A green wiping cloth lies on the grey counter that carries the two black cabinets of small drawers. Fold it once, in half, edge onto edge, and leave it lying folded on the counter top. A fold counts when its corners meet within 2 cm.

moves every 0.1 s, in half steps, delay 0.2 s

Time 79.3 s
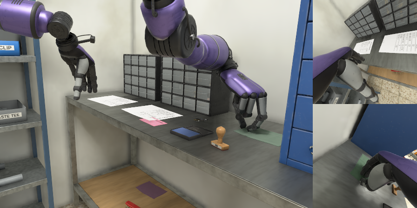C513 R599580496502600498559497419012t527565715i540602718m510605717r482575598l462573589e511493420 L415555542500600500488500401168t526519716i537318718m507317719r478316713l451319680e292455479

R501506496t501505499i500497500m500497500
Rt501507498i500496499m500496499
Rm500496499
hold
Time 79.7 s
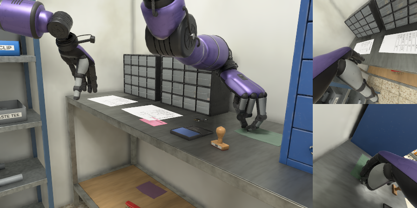C513 R599581496502600498559497419002t527571714i540598717m510601717r482575598l462573589e511493421 L415555542500600500488500401168t526519716i537318718m507317719r478316713l451319680e292455479

Rt500502500i500499500m500498500
R498506498t500505499i499497500m500498499
Rm500497499
Rt501506498i499496499m500497499
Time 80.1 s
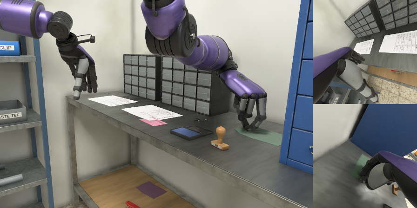C513 R599581495503600497559496419000t528576713i540595716m510596716r482575598l462573589e511493421 L415555542500600500488500401168t526519716i537318718m507317719r478316713l451319680e292455479

Rt501506498i500496499
Rt501507498m500498500
Rm500498500l500501500
Rt501507498i499495499
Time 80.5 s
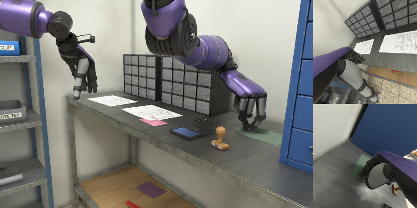C513 R599581495503600497559496419000t527577713i540594717m510594715r482575598l462573589e511493421 L415555542500600500488500401168t526519716i537318718m507317719r478316713l451319680e292455479

Rt501508498m500497499
hold
Ri499494498m500497499
Rt502509497
hold
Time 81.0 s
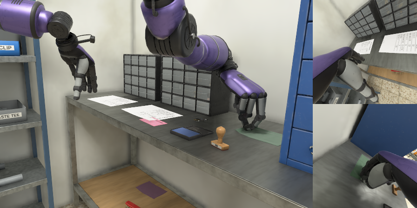C513 R599581495503600497559496419000t527577714i540594717m510592715r482575598l461574589e511493421 L415555542500600500488500401168t526519716i537318718m507317719r478316713l451319680e292455479

hold
R499492496i499493498m500497499
R499484496
R500472498
R501464496t501510497
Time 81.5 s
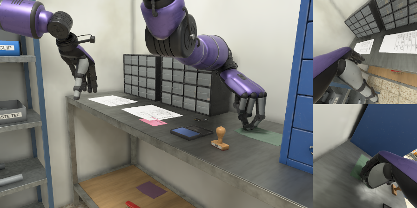C513 R599579495502600497559497419000t528577714i541594718m511592716r482575598l461574589e511494420 L415556542500600500488500401168t526519716i537318718m507317719r478316713l451319680e292455479

R501452494i498493498
R501458494t499494504i500500502m500501504r500496518l502495516
Ri500499501
R500496498t499497502i500497500m500499502
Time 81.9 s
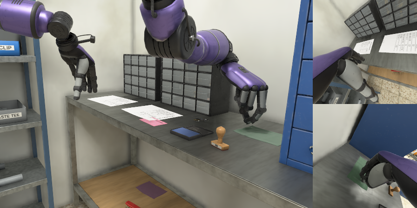C513 R599571495502600498559497419000t527576715i541594719m511592717r482573603l462571593e510494419 L415555542500600500488500401168t526519716i537318718m507317719r478316713l451319680e293455479

R500500498t500505498i499496498m500497498r500500501l501500501
Rt501515495i498493498m500493497r500500495l501501495
Rt502521493i498490497m499491496
Rt502516495i499493498m500494497l501500497 L499496496
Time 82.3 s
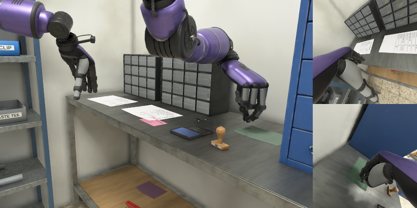C513 R599571495502600497559497419000t526574717i541591719m511591718r482571613l463569602e511494420 L415555542500600500488500401168t526519716i537318718m507317719r478316713l451319680e292455479

R499500496t501502498i500503499m500504499r500500501l501500501
R501504496t501487500i501518500m500515500r500500504l500500503
R501508496502502500500t500477501i501521502m500526503l500500503
R503510496t499473502i500516501m500520502r500500503l500499503
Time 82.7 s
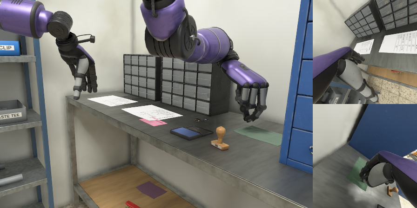C513 R599571495502600497559497419000t527575716i541594719m511593718r482571611l463569601e511494420 L415555542500600500488500401168t526519716i537318718m507317719r478316713l451319680e292455479

R502510498502502500500i500511500m500511500
R500510498t500493500i500505499m500502499
R501510496500502500500i500503500
R501512496502502500500
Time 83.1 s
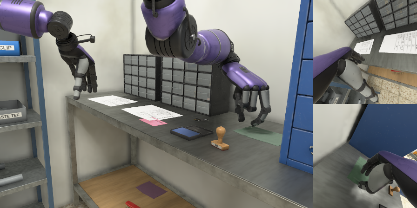C513 R600574495502600498558497418043t526547717i542616719m511617719r483570615l463568604e511493420 L415555542500600500488500401168t526519716i537318718m507317719r478316713l451319680e292455479

R501510496502502500500
R501510496502502502500
R500508498
R500506498500502500500
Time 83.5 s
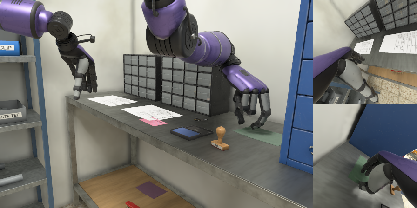C513 R600577495501600498556498417044t526547717i542617719m511617719r483570615l463568604e512493421 L415555542500600500488500401168t526519716i537318718m507317719r478316713l451319680e292455479

hold
R499500496
R499498496502500500500
hold
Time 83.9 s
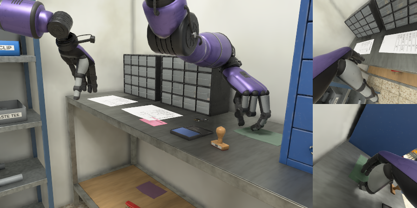C513 R600578495501600498555498417044t526547717i542617719m511617719r483570615l463568604e512492422 L415555542500600500488500401168t526519716i537318718m507317719r478316713l451319680e292455479

R500498498
hold
hold
hold
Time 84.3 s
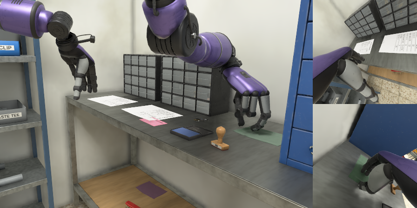C513 R600578495500600499555499417044t526547717i542617719m511617719r483570615l463568604e512492421 L415555542500600500488500401168t526519716i537318718m507317719r478316713l451319680e292455479

R499502496
R499506496
R499506496
R500504498
R500504498
